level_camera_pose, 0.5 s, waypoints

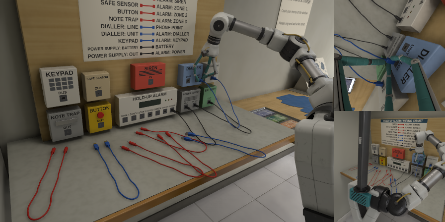R 190 297 1157, -15 95 26, -48 -30 82, 16, tips 0 -19 167, 10 4 201, -13 5 201. Base. Camera 495, 2 39 92, 100 -5 0
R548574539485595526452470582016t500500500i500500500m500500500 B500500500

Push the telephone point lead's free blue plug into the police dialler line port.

R546574541485595526452470582000i486500496m514500496
